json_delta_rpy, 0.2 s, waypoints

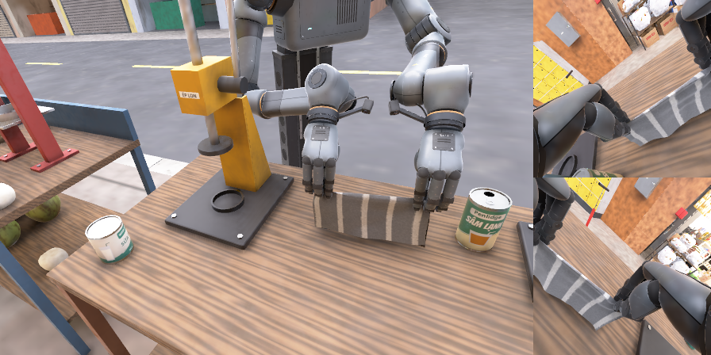R 594 -258 125, 11 -8 -99, 82 -55 14, 0, tips 16 37 123, 24 49 125, 6 49 125, -13 48 121. L 705 -116 124, 9 -9 -99, -78 62 -13, 0, tips 16 -37 124, 24 -49 124, 6 -48 125, -13 -48 121. Camera 1048 -492 502, -81 20 -55, 30 95 -10

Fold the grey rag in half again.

{"right": {"position": {"x": -7.8, "y": 5.0, "z": -2.1}, "rotation": {"roll": -1.4, "pitch": -2.8, "yaw": 0.3}, "thumb": {"thumb_x": 5.6, "thumb_y": 34.8, "thumb_z": -17.9}, "index": {"index_x": -1.7, "index_y": -20.7, "index_z": -10.2}, "middle": {"middle_x": 0.0, "middle_y": -10.8, "middle_z": -6.5}, "ring": {"ring_x": 0.0, "ring_y": 0.3, "ring_z": 0.0}}, "left": {"position": {"x": -7.1, "y": 5.4, "z": -2.6}, "rotation": {"roll": -2.0, "pitch": -2.3, "yaw": -0.5}, "thumb": {"thumb_x": 6.3, "thumb_y": -39.1, "thumb_z": -19.9}, "index": {"index_x": -1.9, "index_y": 21.3, "index_z": -10.8}, "middle": {"middle_x": 0.0, "middle_y": 11.3, "middle_z": -6.4}, "ring": {"ring_x": 0.0, "ring_y": -0.3, "ring_z": 0.0}}}
